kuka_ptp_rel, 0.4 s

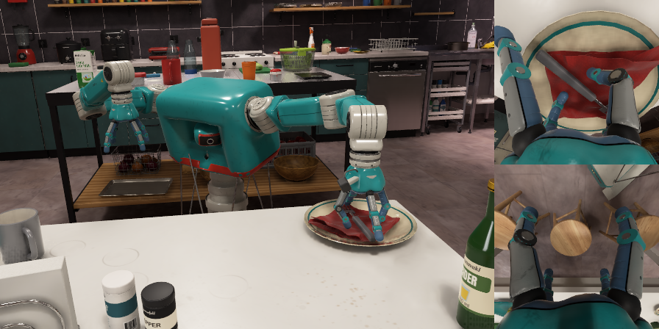R joints 105 22 -49 85 91 -115 -4, 447 9 102, 0 0 -100, 0 100 0, 126, tips 0 -73 123, 72 0 123, 0 72 123, -72 0 123. L joints 68 99 -58 47 -78 91 -78, 411 755 30, 4 3 -100, 69 -72 1, 44, tips 0 29 123, 94 0 111, 0 -29 123, -95 0 109. Torso joints 184. Camera 1182 1079 426, -74 -60 -31, -62 78 -3

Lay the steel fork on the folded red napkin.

L: PTP_REL {A1 1.79, A2 0.30, A3 0.56, A4 -0.36, A5 -1.31, A6 2.02, A7 -0.08}
L: SET_index({index_x -0.1, index_y 0.0, index_z -0.2})
